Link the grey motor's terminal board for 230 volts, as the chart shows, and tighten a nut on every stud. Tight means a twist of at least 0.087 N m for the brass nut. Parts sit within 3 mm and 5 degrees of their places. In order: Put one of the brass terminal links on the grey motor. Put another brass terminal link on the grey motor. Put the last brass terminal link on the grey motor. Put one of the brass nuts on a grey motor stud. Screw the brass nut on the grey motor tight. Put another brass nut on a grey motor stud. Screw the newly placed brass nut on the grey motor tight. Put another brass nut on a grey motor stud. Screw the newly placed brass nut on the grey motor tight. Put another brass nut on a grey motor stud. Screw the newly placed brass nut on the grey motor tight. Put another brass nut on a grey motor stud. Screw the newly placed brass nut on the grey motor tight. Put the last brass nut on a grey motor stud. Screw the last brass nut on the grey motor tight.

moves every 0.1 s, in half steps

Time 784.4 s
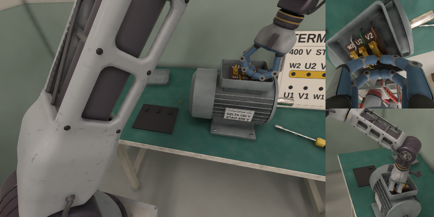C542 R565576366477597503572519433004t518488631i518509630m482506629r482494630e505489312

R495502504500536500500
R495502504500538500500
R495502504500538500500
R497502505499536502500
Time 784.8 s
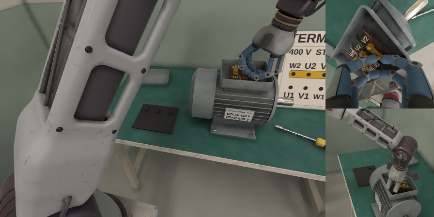C542 R564576367479597509550519416004t518488631i518509630m482506629r482494630e503486310

R498500504499536502500
R498500504500534500500
R500502504500530500500
R500502504500520500500
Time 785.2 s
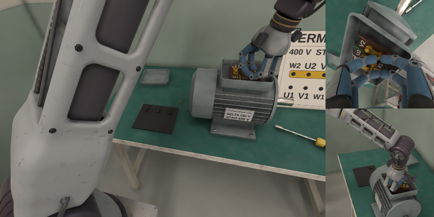C542 R563576368481597514528519406004t518488631i518509630m482506629r482494630e501485309

hold
R502500501500502500500
hold
hold
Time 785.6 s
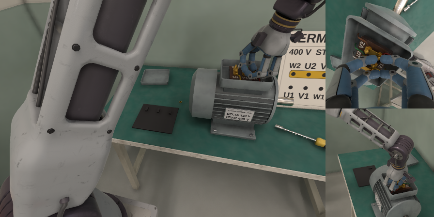C542 R564576368482597515524519405004t518488631i518509630m482506630r482493630e501485309

Rt500502499i500497499m500498499r500502499
Rt500501500i500499500m500499500r500501500
Rt500499500i500501500m500501500r500499500
R500502500
Rt500498500i500502500m500501500r500499500
Rt500498500i500502500m500501500r500498500
Rt500496500i500503500m500503500r500497500
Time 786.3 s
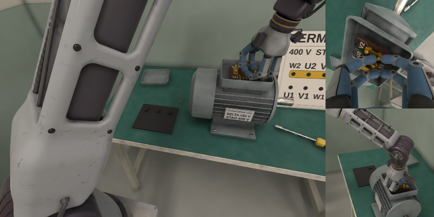C542 R564576368482597515524519405009t518486631i518511630m482508630r482491630e501485309

Rt500498500i500503500m500505500r500495500
Rt500500499m500505500
hold
R500498500500498500500t500502499
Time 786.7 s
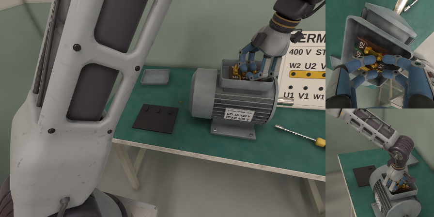C542 R564576368482597515524519405012t518485631i518513630m482513630r482487630e501485309

R501494498500492500500m500501501r500499501
R502494496500476500500
R506496494500450500500
R506500492500428500500
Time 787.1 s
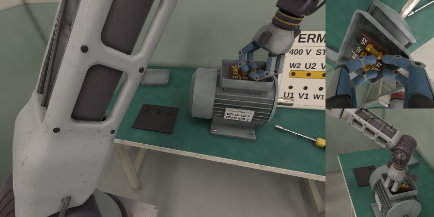C542 R564575367478597509548519414011t518486630i518513630m482513631r482486631e503486310

R509500491500412500500
R511500492500404500500
R512500495500400500500
R513500498498400499500
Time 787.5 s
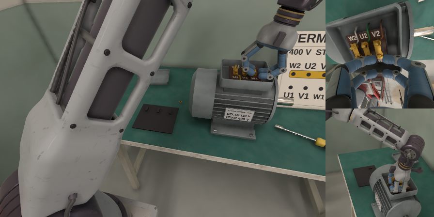C542 R567575365478597493593519467011t518486630i518513630m482513631r482486631e506491314

R514500499497402496500
R512500502500404487500
R512500504505406473500
R509498505512408465500
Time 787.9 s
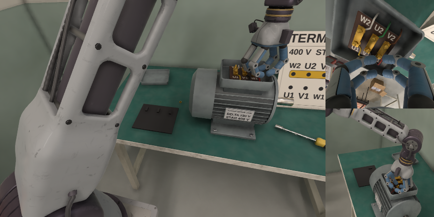C542 R570575365500599486593505536011t518486630i518513630m482513631r482486631e502489317

R509498505517408468500
R508498506520408475500
R507500508519408481500
R506500510516406488500
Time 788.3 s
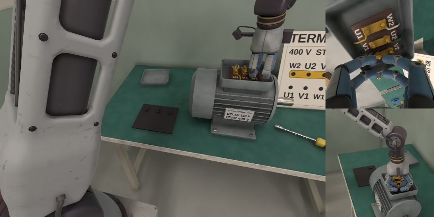C542 R572575368520598507548484586011t518486630i518513630m482513631r482486631e492480308

R506500510509406496500
R503500511498410499500
R502502513487418500500
R501502514482434499500
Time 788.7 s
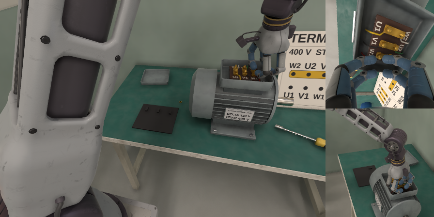C542 R573575370513598514487487598011t518486630i518513630m482513631r482486631e494480307

R500506509487460500500
R500508504496480500500
hold
hold
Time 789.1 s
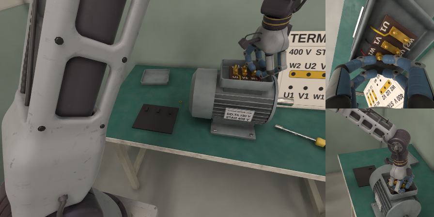C542 R573576371511599512474491596011t518486630i518513630m482513631r482486631e496482309

hold
Rt500503501i500498501m500497500r500503500
Rt500505501i500495501m500495500r500505500
Ri500495500m500495500r500505500
Rt501499500i500494500m500494500r500505500
Ri500499499m500494500r500505500
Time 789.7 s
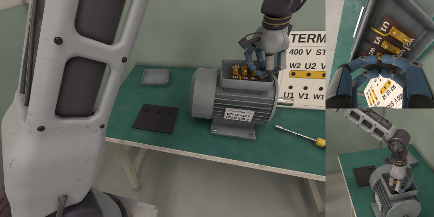C542 R573576371511599512474491596005t518489632i518510632m482508631r482491631e495482309

Rt500502498i500497498m500498498r500502498
Rt500505497i500495496m500497496r500504496
hold
Ri500494497m500496498r500504498
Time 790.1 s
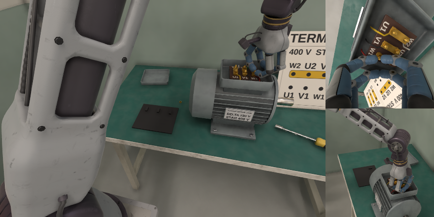C542 R573576371511599512474491596005t519489630i518510631m482506629r482494629e496482309

hold
hold
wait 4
R501500498500502500500
R500500496502512501500
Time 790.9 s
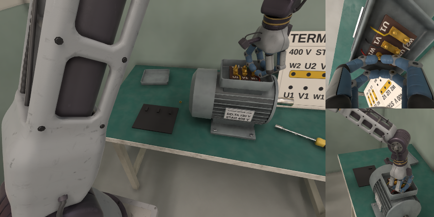C542 R573576371511599512475491596005t519489630i518510631m482506630r482494630e496482309

R500502496506522501500
R501502494511528501500
R501502494513532500500
R499502493511536501500
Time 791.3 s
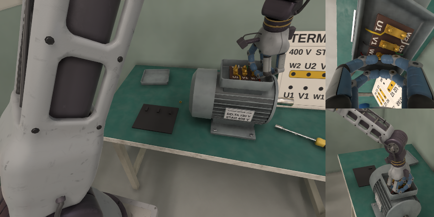C542 R573576370513598517494484599005t519490630i518510631m482506630r482494630e494480307

R499502493507536499500
R498502495503536499500
R498502495500538500500
R497500494500538500500t500503499i501493496
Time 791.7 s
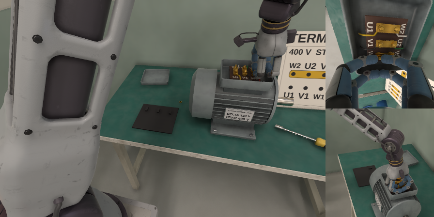C542 R573576369518597515521481596005t519490630i518510631m482506630r482494630e492479306

R497500494500536500500
R497500494500536500500
R498502495498538499500i501492496
R497502496497538501500i501492496
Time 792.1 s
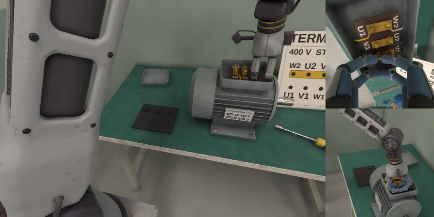C542 R572576367521597510547481586005t519490630i518510631m482506630r482494630e491479307

R496502498494536503500i501492496
R496502498491534509500i501492496
R498502499488534509500i501493496
R498502499487534511500i502493496
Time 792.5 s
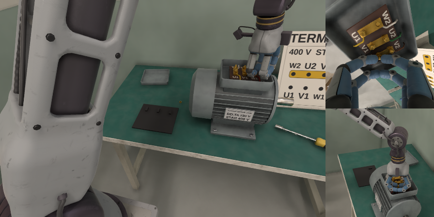C542 R572576366518598499569489572005t519489631i518510631m482506630r482494630e493481310

R496502498489534512500i502493496
R496502498492534511500i502493496
R496502498493534510500i502493496
R496502498495536509500i502493496
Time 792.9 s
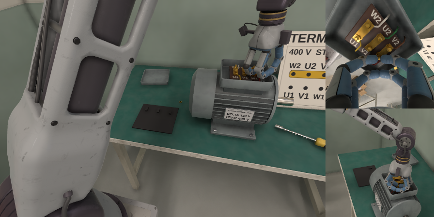C542 R571576366508599489585499552005t519489631i518510631m482506630r482494630e497485314

R496502498495536509500i502493497
R496502498494534511500i502494497
R496502498495534513500i502494497
R496502498496534516500i502494497
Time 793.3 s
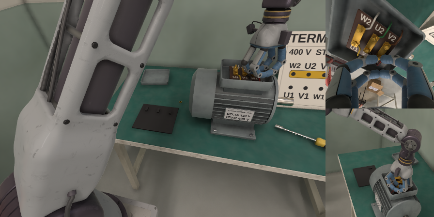C542 R570576365497599485596508528004t519489631i518509630m482506630r482494630e502489317

R496502498496534516500i502494497
R496502498497534514500i502494497
R496502500499534511500i502494497
R494502499501536507500i502494497
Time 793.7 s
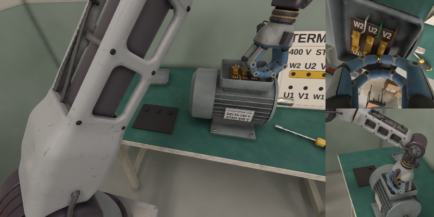C542 R568576365483597485598518503004t519489631i518509630m482506630r482494630e507493318

R494502499501538503500i502494497
R494502499500538500500i502494498
R494502499500536500500i502494498
R495502502500536500500i502494498
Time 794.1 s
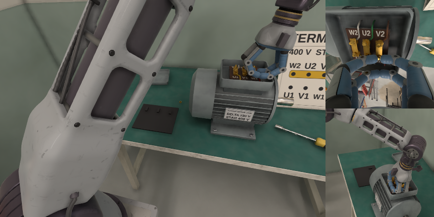C542 R567576365479597491595519476004t519489631i518509630m482506630r482494630e507492316

R495502502500538500500i503495498
R495502502500538500500i503495498
R495502502500536500500i503495498
R495502502500536500500i503495498
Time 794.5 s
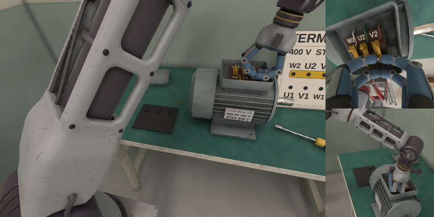C542 R566576365477597498585519450004t519489631i518509630m482506630r482494630e506490314

R495502502500538500500i503495498
R496502503500538500500i503495498
R496502503499538502500i503495498
R495502504500538500500i503495498
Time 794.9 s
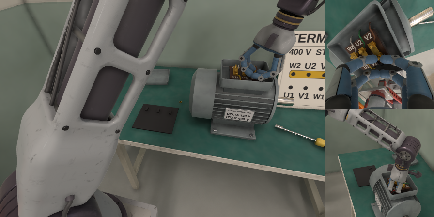C542 R565576366477597504567519429004t519489631i518509630m482506630r482494630e505488312

R495502504500536500500i503495498
R498502504500536500500t500505497i503495498
R498502504500538500500i503495498
R497502505500538500500i503495498
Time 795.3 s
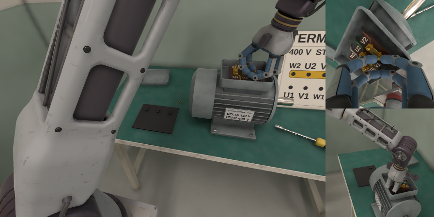C542 R564576367479597510545519413004t519488631i518509630m482506630r482494630e503486310

R497502505500536500500i503495498
R498502504500530500500i503495498
R501502503500520500500i503495498
R502502501500510500500i503495498
